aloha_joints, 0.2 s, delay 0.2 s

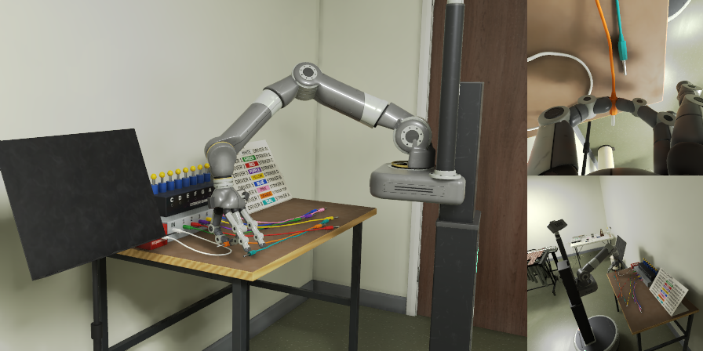R joints -7 60 41 85 -51 62 -119, 538 364 47, -15 7 -99, -91 38 17, 5, tips 0 -17 157, 30 108 170, 0 11 160, -30 105 171. Torso joints 787. Base. Camera -202 1986 545, 36 -92 -16, -93 -37 1
[-0.118, 1.051, 0.716, 1.491, -0.889, 1.089, -2.071, 0.03, 0.000, -0.017, 0.157, 0.030, 0.108, 0.170, 0.000, 0.011, 0.160, -0.030, 0.105, 0.171, 0.787, 0.000, 0.000, 0.000]

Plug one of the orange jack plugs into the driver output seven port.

[-0.112, 1.053, 0.724, 1.477, -0.880, 1.114, -2.096, 0.00, 0.000, -0.001, 0.148, 0.030, 0.095, 0.176, 0.000, -0.016, 0.141, -0.030, 0.100, 0.174, 0.787, 0.000, 0.000, 0.000]
